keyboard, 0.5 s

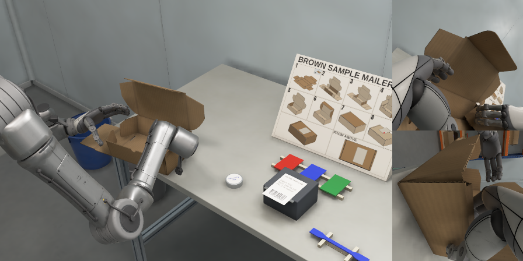R -128 995 1362, 36 66 66, -85 -6 52, 28, tips 16 32 133, 25 78 135, 7 72 133, -12 75 131. L -356 944 1430, 84 14 -52, -54 29 -79, 104, tips 7 26 126, 25 -128 124, 7 -129 125, -11 -129 121. Base. Camera 1846, -4 57 82, 100 8 0

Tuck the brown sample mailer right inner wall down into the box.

R> x15 thumb 0 0 -1 L> d6 f14 s3 q3
